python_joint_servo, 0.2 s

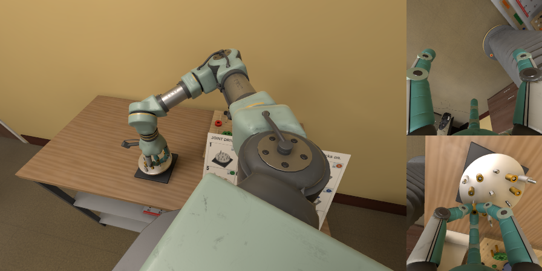R joints 83 58 -106 114 -128 85 -65, 419 -301 95, 0 0 -100, 17 -98 0, 6, tips 0 -11 146, 10 6 146, -9 5 145. L joints 112 60 -74 122 -119 146 -79, 346 292 429, 0 0 -100, 0 -100 0, 142, tips 0 82 147, 71 -41 147, -71 -41 147. Torso joints 489. Base. Head -58 48. Camera 67 -67 673, 35 -57 -74, -85 -53 0
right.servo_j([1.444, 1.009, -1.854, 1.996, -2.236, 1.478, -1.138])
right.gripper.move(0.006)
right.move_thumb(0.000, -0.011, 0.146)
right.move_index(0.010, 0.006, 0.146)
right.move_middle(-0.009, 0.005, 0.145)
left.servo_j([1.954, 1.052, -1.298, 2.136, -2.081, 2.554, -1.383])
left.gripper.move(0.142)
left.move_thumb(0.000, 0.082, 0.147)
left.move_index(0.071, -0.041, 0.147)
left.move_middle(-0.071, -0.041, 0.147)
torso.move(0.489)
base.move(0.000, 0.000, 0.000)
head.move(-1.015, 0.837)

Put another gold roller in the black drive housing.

right.servo_j([1.425, 1.004, -1.856, 1.983, -2.243, 1.461, -1.134])
right.gripper.move(0.000)
right.move_thumb(0.000, -0.003, 0.141)
right.move_index(-0.002, -0.002, 0.138)
right.move_middle(0.002, 0.002, 0.140)
head.move(-1.013, 0.837)
